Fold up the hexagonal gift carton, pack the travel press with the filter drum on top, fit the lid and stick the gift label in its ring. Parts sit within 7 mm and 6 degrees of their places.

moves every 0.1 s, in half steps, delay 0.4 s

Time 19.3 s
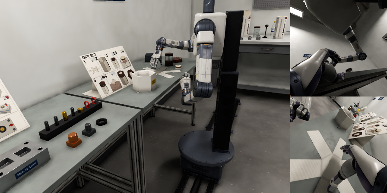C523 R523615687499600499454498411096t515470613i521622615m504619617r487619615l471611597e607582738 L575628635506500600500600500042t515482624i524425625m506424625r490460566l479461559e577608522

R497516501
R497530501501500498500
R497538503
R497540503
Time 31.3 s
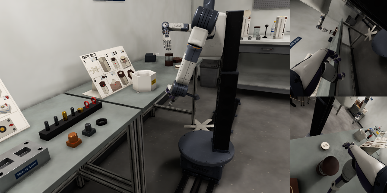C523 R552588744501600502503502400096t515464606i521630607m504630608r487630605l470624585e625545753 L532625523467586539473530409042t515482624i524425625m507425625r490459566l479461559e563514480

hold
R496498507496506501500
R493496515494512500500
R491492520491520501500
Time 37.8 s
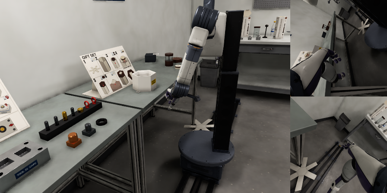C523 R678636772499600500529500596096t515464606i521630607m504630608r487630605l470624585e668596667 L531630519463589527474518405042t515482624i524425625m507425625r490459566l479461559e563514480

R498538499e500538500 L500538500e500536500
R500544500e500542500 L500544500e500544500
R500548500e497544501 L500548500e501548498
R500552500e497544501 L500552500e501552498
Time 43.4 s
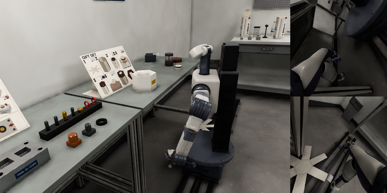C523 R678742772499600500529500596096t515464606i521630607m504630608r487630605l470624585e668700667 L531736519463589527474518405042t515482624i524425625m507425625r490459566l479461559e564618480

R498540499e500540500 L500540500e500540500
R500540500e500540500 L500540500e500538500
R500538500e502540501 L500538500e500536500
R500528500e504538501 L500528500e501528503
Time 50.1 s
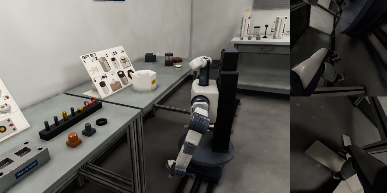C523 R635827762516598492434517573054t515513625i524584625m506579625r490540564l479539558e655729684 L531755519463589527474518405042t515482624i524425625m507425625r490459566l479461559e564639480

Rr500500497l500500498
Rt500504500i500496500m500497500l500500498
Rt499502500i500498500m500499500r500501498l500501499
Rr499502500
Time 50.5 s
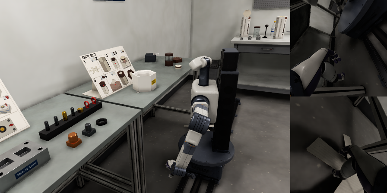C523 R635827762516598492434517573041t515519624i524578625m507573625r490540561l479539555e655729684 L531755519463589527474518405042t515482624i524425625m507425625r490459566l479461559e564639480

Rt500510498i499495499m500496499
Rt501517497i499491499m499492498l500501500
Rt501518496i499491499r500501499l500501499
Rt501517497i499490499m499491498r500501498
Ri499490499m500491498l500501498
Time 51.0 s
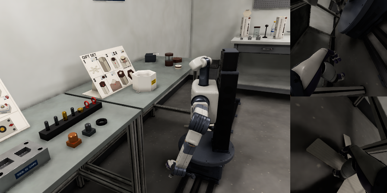C523 R635827762516598492434517573039t515520624i524576625m507571625r490541558l479540553e655729684 L531755519463589527474518405042t515482624i524425625m507425625r490459566l479461559e564639480

Rr500501498
hold
R500498500
R503490497
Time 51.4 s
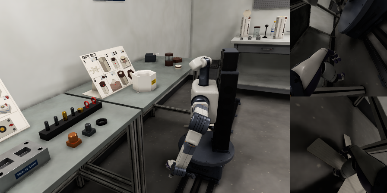C523 R635827762516598492434517573034t515523623i523575625m506569625r490542557l478541552e655729684 L531755519463589527474518405042t515482624i524425625m507425625r490459566l479461559e564639480

R507480492
R508474488
R511472487
R510474488
R509474490
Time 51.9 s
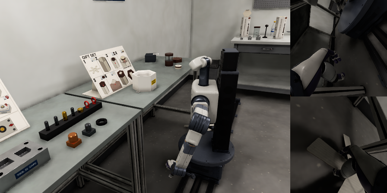C523 R635825762516598492434517573034t515523623i523575625m506569625r490543556l478542551e656729683 L531755519463589527474518405042t515482624i524425625m507425625r490459566l479461559e564639480

R507476490
R509478492
R505486497
hold
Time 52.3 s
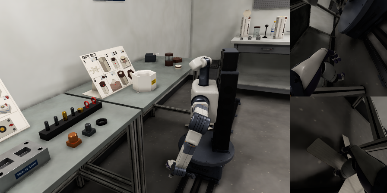C523 R637819759516598492434517573034t514523623i523575625m506569625r490543556l478542551e660726679 L531755519463589527474518405042t515482624i524425625m507425625r490459566l479461559e564639480

R501500498
hold
R501500498
R512494489502500501500e504498482
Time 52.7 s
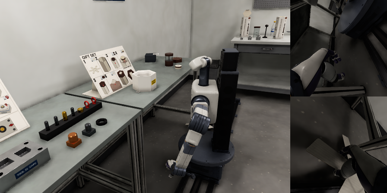C523 R638816758516598492434517573034t514523623i523575625m506569625r490543556l478542551e663725676 L531755519463589527474518405042t515482624i524425625m507425625r490459566l479461559e564639480

R524486476504500501500
R537478463506500502500
R545472458507500504500
R550470455507500504500
R551470457507502504500
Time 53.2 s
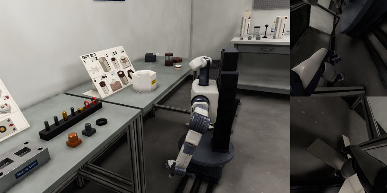C523 R640815756516598493434516574034t514523623i523575625m506569625r490543556l478542551e664724675 L531755519463589527474518405042t515482624i524425625m507425625r490459566l479461559e564639480

R556466463509504505500
R558464470511506506500e537452461
R560460477511510506500t503516497e546440473
R559458485509516505500e546438481
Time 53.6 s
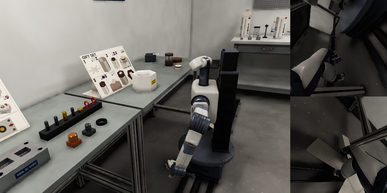C523 R650809747514599498434511574034t514523623i523575625m506569625r490543556l478542551e670719664 L531755519463589527474518405042t515482624i524425625m507425625r490459566l479461559e564639480

R553454498509520505500e541440490
R548454509511524506500e536440499
R541456517509524505500e531446508
R537460522508526502500
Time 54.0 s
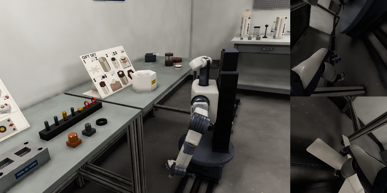C523 R662800742510599505438502579034t515523623i523575625m506569625r490543556l478542551e678709655 L531755519463589527474518405042t515482624i524425625m507425625r490459566l479461559e564639480

R534462525506526502500
R529464528504526501500
R526466529504526499500e488516486
R523468533504528499500e481528486
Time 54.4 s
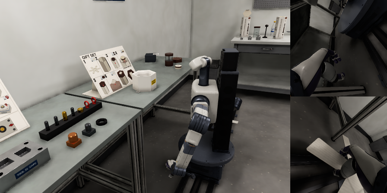C523 R672791744508599510453495588034t516523623i523575625m506569625r490543556l478542551e686696654 L531755519463589527474518405042t515482624i524425625m507425625r490459566l479461559e564639480

R523470534503528499500e482532492
R524472537503528499500t500516497e483532501
R521472538502528501500e485530508
R519472540502528501500e485528514
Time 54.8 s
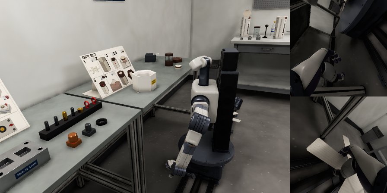C523 R678783750510599512472491595034t516523623i523575625m506568625r490543556l478542551e686695652 L531755519463589527474518405042t515482624i524425625m507425625r490459566l479461559e564639480

R516472541503526499500e476540516
R513474538501526498500
R511480531500520500500
R508486521500514500500
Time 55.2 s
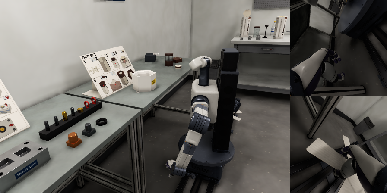C523 R683777758512599511492490599034t515523623i523575625m506569625r490543556l478542551e683701652 L531755519463589527474518405042t515482624i524425625m507425625r490459566l479461559e564639480

R505494510501508498500
hold
hold
hold
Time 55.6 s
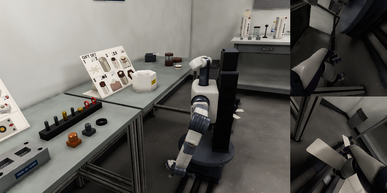C523 R686772766514599509509489599034t515523623i523575625m506569625r490543556l478542551e679708656 L531755519463589527474518405042t515482624i524425625m507425625r490459566l479461559e564639480

R500498500 L500498500
R500494500 L500494500
R500488500e500490500 L500488500e500486500
R500480500e497480501 L500480500e500480500
R500474500e497472501 L500474500e500474500
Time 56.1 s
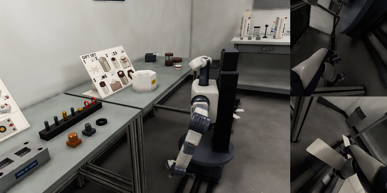C523 R686771766515598509511489599034t515523623i523575625m506569625r490543556l478542551e678710657 L531755519463589527474518405042t515482624i524425625m507425625r490459566l479461559e564639480

R500468500e499468502 L500470500e500468500
R500464500e500464500 L500464500e500462500
R500456500e502458501 L500456500e499456502
R500450500e503456499 L500450500e501450503
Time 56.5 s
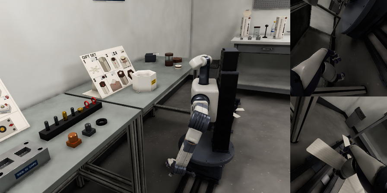C523 R686768766515598509511489599034t515523623i523575625m506569625r490543556l478542551e678707657 L531751519463589527474518405042t515482624i524425625m507425625r490459566l479461559e564636480

R500452500e502456501 L500452500e501452503
R500456500e502458501 L500456500e500456500
R500458500e500458500 L500458500e500458500
R500458500e500460500 L500458500e500458500
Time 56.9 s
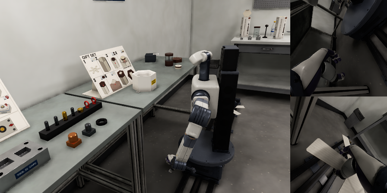C523 R686759766515598509511489599034t515523623i523575625m506569625r490543556l478542551e678699657 L531743519463589527474518405042t515482624i524425625m507425625r490459566l479461559e564628480

R500460500e499460502 L500460500e500460500
R500462500e499460502 L500462500e500462500
R500458500e499458502 L500460500e500460500
R500456500e500456500 L500456500e500456500
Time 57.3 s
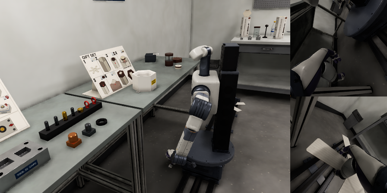C523 R686749766515598509511489599034t515523623i523575625m506569625r490543556l478542551e678690657 L531733519463589527474518405042t515482624i524425625m507425625r490459566l479461559e564618480

R500456500e500456500 L500456500e500456500
R500458500e499458502 L500458500e500458500
R500456500e500458500 L500458500e500456500
R500460500e500460500 L500460500e500460500
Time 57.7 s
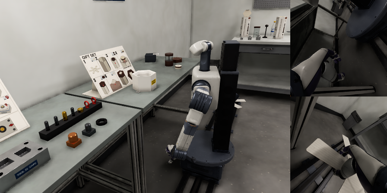C523 R686740766515598509511489599034t515523623i523575625m506568625r490543556l478542551e678681657 L531724519463589527474518405042t515482624i524425625m507425625r490459566l479461559e564609480

R500460500e500460500 L500460500e500460500
R500460500e499460502 L500460500e500460500
R500460500e499458502 L500460500e500460500
R500458500e500458500 L500458500e500458500
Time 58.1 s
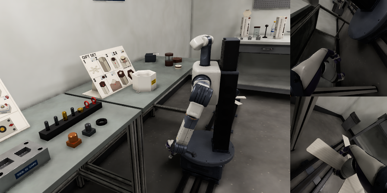C523 R686731766515598509511489599034t515523623i523575625m506568625r490543556l478542551e678672657 L531715519463589527474518405042t515482624i524425625m507425625r490459566l479461559e564599480

R500458500e500458500 L500458500e500458500
R500458500e500458500 L500458500e500458500
R500460500e499460502 L500460500e500460500
R500458500e500458500 L500458500e500458500
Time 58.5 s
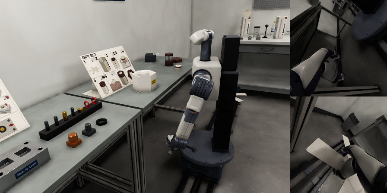C523 R686722766515598509511489599034t515523623i523575625m506568625r490543556l478542551e678663657 L531706519463589527474518405042t515482624i524425625m507425625r490459566l479461559e564591480

R500458500e500458500 L500460500e500458500
R500456500e500456500 L500456500e500456500
R500456500e500456500 L498456499e500456500
R500456500e500456500 L498456499e500456500
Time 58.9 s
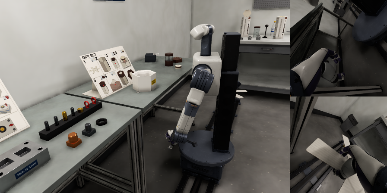C523 R686713766515598509511489599034t515523623i523575625m506568625r490543556l478542551e678654657 L531697519463589527474518405042t515482624i524425625m507425625r490459566l479461559e564582480

R500456500e500456500 L500456500e500456500
R500458500e500458500 L500458500e500456500
R500458500e500460500 L500458500e500458500
R500458500e500460500 L500458500e502458501
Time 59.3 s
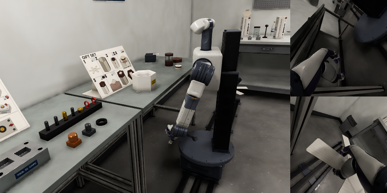C523 R686704766515598509511489599034t515523623i523575625m506568625r490543556l478542551e678644657 L531687519463589527474518405042t515482624i524425625m507425625r490459566l479461559e564572480

R500460500e500460500 L500460500e500460500
R500462500e499460502 L500464500e500462500
R500462500e499460502 L500462500e500462500
R500458500e500458500 L500458500e500458500
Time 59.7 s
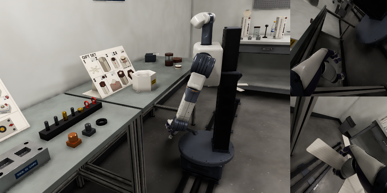C523 R686694766515598509511489599034t515523623i523575625m506568625r490543556l478542551e678635657 L531678519463589527474518405042t515482624i524425625m507425625r490459566l479461559e564563480

R500458500e500458500 L500456500e500456500
R500458500e500458500 L500458500e500458500
R500458500e500458500 L500458500e500458500
R500462500e499460502 L500462500e501462498
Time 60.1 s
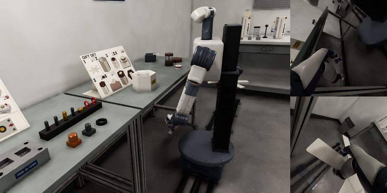C523 R686686766515598509511489599034t515523623i523575625m506568625r490543556l478542551e678626657 L531670519463589527474518405042t515482624i524425625m507425625r490459566l479461559e564554480

R500468500t502515498i500490498m499491497e497462501 L500468500e501468498
R500474500e497468503 L500474500e499474497
R500480500e497478501 L500482500e501480498
R498486499 L500488500
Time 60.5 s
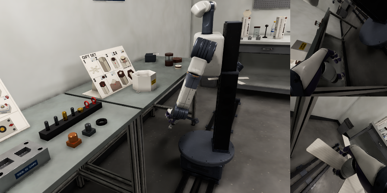C523 R686677766515598509511489599034t515523623i523575625m506568625r490543556l478542551e678617657 L531660519463589527474518405042t515482624i524425625m507425625r490459566l479461559e564545480

hold
hold
hold
L500498500
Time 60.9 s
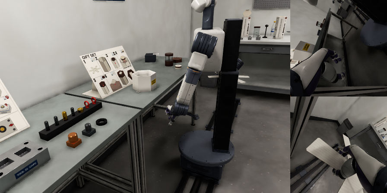C523 R686672766515598509511489599034t515521624i524573624m506568624r490543556l478542551e678610657 L531656519463589527475518405042t515482624i524425625m507425625r490459566l479461559e564540480

R500494500e499492502 L500494500e500492500
R500484500e499482502 L500484500e500484500
R500474500e499472502 L500474500e500472500
R500464500e499464502 L500464500e500462500
R500454500e502456501 L500454500e499452502
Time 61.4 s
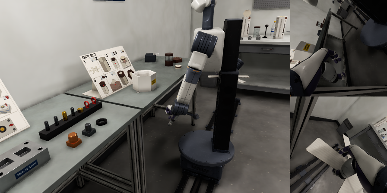C523 R686671766515598509511489599034t515521624i524573624m506568624r490543556l478542551e678610657 L531655519463589527474518405042t515482624i524425625m507425625r490459566l479461559e564539480

R500446500e504452499 L500446500e501446503
R500450500t501517497i499492499m500493498e502456501 L500450500e501450503
R500454500e500458500 L500454500e500454500
R500458500e499458502 L500458500e500458500
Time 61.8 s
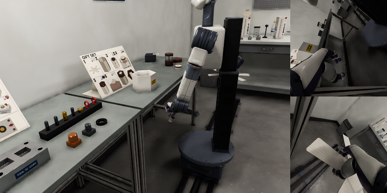C523 R686666766515598509511489599034t515521624i524573624m506568624r490543556l478542551e678605657 L531650519463589527474518405042t515482624i524425625m507425625r490459566l479461559e564533480

R500458500e501456503 L500458500e500458500
R500456500e502456501 L500458500e500456500
R500460500e499460502 L500460500e500460500
R502460501e499460502 L500460500e500460500
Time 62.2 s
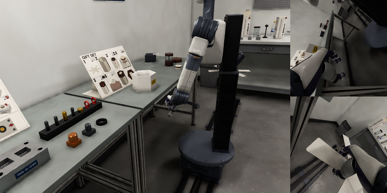C523 R686655766515598509511489599034t515522624i524574624m506568624r490543556l478542551e678595657 L531639519463589527474518405042t515482624i524425625m507425625r490459566l479461559e564523480

R500460500e499460502 L500460500e500460500
R500458500e500460500 L500460500e500460500
R500460500e500460500 L500460500e500460500
R500462500e500460500 L500460500e500460500
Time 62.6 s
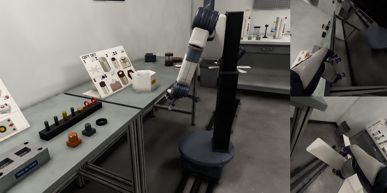C523 R686646766515598509511489599034t515522624i524574624m506568624r490543556l478542551e678586657 L531630519463589527474518405042t515482624i524425625m507425625r490459566l479461559e564514480

R500460500e500460500 L500458500e500458500
R500460500e500460500 L500462500e500462500
R500462500e499462502 L500464500e501464498
R500470500e497464501 L500470500e501470498
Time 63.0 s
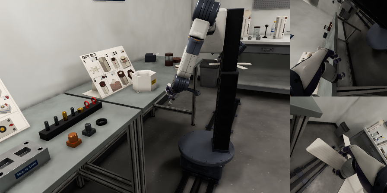C523 R686637766515598509511489599034t515522624i524574624m506568624r490543556l478542551e678577657 L531621519463589527474518405042t515482624i524425625m507425625r490459566l479461559e564505480

R500480500e495472503 L500478500e499478497
R500492500 L500492500
hold
hold
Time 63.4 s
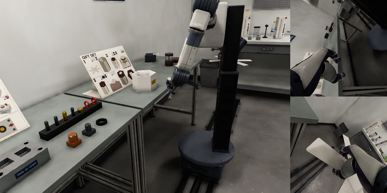C523 R686629766515598509511489599034t515522624i524574624m506568624r490543556l478542551e678568657 L531613519463589527474518405042t515482624i524425625m507425625r490459566l479461559e564496480

hold
R500498500
R496496501 L497498501
R482486503500498500500 L481492509507500498500
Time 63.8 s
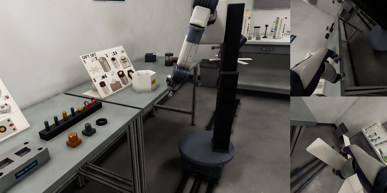C523 R686627766515598509511489599034t515522624i524574624m506568624r490543556l478542551e677565657 L531610519463589527474518405042t515482624i524425625m507425625r490459566l479461559e564494480

R465474506500494500500 L462484515512502495500
R440458510500488500500 L440474523517504493500
R420446515500484500500 L423466530517506493500
R409442517500482500500 L414458532516506490500
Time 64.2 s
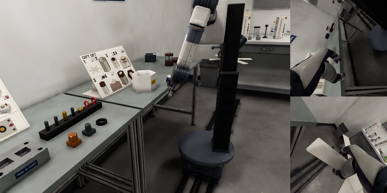C523 R686626766515598509511489599034t515522624i524574624m506568624r490543556l478542551e677565657 L531610519463589528475519405042t515482624i524425625m507425625r490459566l479461559e564494480

R408444519497480501500 L413454531512506487500
R406446519497476501500 L410448526507508483500
R407446517500474500500 L412444520501508484500
R403448515500474500500 L412440512493504481500
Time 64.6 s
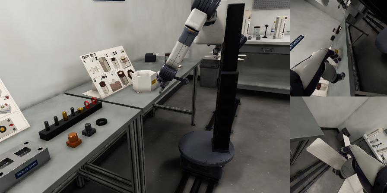C523 R672616769514598511502489599034t515522624i524574624m506568624r490543556l478542551e678564658 L517604525469587539473531409042t515482624i524425625m507425625r490459566l479461559e563498479

R403454514499472502500 L414438506490498480500
R400460510499468502500 L420436502485496481500
R396462509500466500500e493506556 L427434500483494482500
R393464508500466500500e466538554 L434432498480490483500
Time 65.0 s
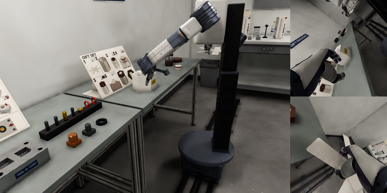C523 R651605773512598513484489598034t515522624i524574624m506568624r490543556l478542551e681562665 L498592531482588544471538412042t515482624i524425625m507425625r490459566l479461559e562511478

R391466506499466502500e458544554 L440434498480488485500
R391468499499466502500 L444436497481488488500
R392472495500464500500 L453442496484488491500
R396478490500466500500 L466456495488488492500
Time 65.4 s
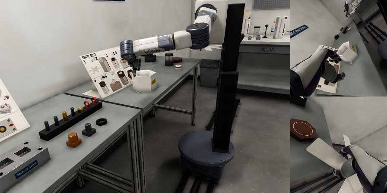C523 R629596775509599515461490592034t515522624i524574624m506568624r490543556l478542551e681561677 L482578531493594533479531407042t515482624i524425625m507425625r490459566l479461559e557530482

R394480483499466502500 L478468495490490493500
R393480475499466502500 L490484499
R391482468500466500500
R394484462500466500500
